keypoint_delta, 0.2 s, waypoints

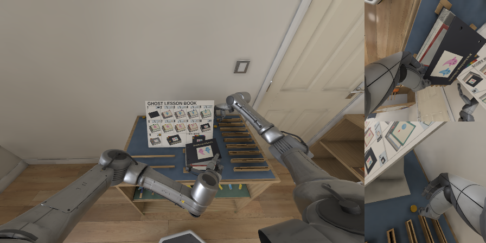R 252 571 673, 0 100 0, -70 0 71, 32, tips 15 26 134, 25 75 135, 6 74 136, -11 76 131. L 178 546 342, 48 -5 88, -16 -99 3, 0, tips 17 -43 134, 26 -58 136, 7 -57 135, -12 -47 60. Base. Head -12 41. Camera 1465, 0 67 75, 100 0 0

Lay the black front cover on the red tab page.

R500500500503500497497500503t500500500i500500500m500500500r500499500 L501505500500500501500510500t499482493i497513495m500505498r500500500 B500500500
